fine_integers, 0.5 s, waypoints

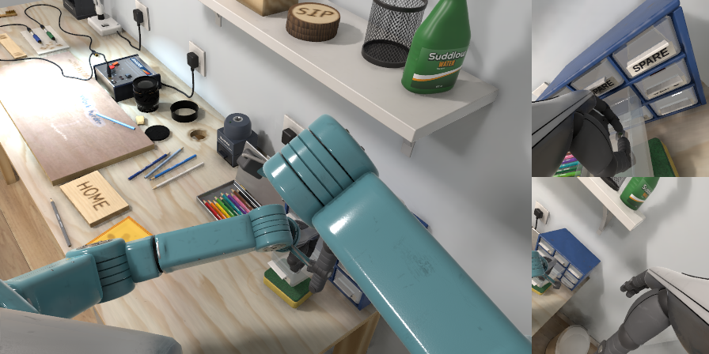R 477 73 422, 0 0 -100, 100 0 0, 96, tips 15 -12 123, 21 106 124, 4 106 125. L 647 300 64, 8 -5 -100, -92 -38 -6, 5, tips 18 -32 106, 19 -59 108, 6 -45 64. Camera 152 -136 863, 49 57 -66, 79 -60 6
47683,7318,42193,-22216,-22202,25,9600,1501,-1191,12311,2122,10561,12426,403,10615,12531,64670,29983,6374,-26066,17444,-1521,481,1763,-3226,10619,1854,-5942,10794,643,-4471,6417

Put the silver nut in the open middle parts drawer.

47668,7307,42216,-22217,-22202,25,9600,1501,-1189,12311,2123,10560,12426,403,10614,12531,64663,29988,6387,-26068,17442,-1524,897,1739,-2906,10668,1814,-6178,10857,646,-4473,6407
